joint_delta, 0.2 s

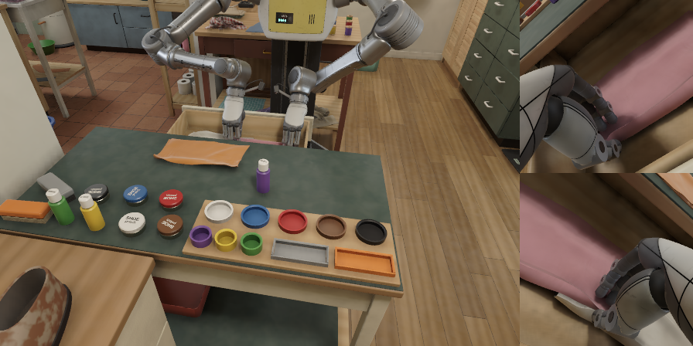R joints 39 50 -55 118 -148 84 -108, 496 -169 710, -14 0 -99, 99 -9 -14, 15, tips 16 35 134, 25 67 135, 6 65 135, -12 65 132. L joints 83 29 -125 121 18 -73 138, 506 20 703, 2 0 -100, -100 6 -2, 20, tips 15 -32 134, 25 -68 136, 6 -67 135, -11 -67 131. Torso joints 650. Base. Camera 1506 62 1376, -77 -11 -63, -15 99 0

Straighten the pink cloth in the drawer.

R497502498510490503506493t501503500i500495500m500496500r500497500 L499500500504501497500493t500496501i500506500m500504501r500505500 B500500500
